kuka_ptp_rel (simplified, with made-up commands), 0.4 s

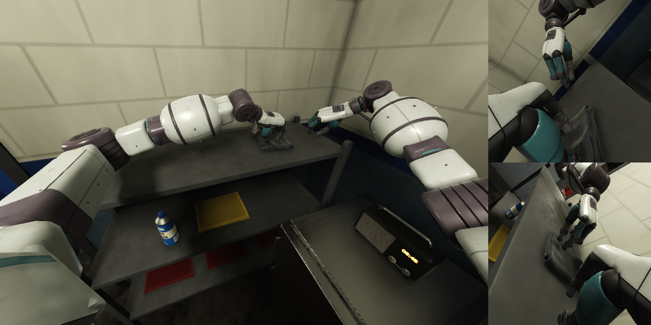R joints 89 10 -46 42 100 -81 -96, 908 41 1268, 38 37 -84, -40 89 21, 13, tips 22 34 153, 23 81 155, 9 55 93. L joints 89 55 -71 104 62 -51 7, 788 204 1250, 42 6 -91, -70 66 -28, 15, tips 22 -33 153, 23 -84 155, 9 -54 88. Torso joints 562. Head 25 33. Camera 118 38 1563, 76 35 -54, 42 -91 0

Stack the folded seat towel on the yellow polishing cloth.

R: GRIP(12.8)
L: PTP_REL {A1 0.15, A2 0.21, A3 0.16, A4 0.09, A5 0.37, A6 -0.16, A7 -0.24}
L: GRIP(15.7)
L: SET_thumb({thumb_x 0.0, thumb_y -2.3, thumb_z -0.3})
L: SET_index({index_x 0.1, index_y 1.1, index_z -0.7})
L: SET_middle({middle_x 0.0, middle_y -0.2, middle_z 4.2})
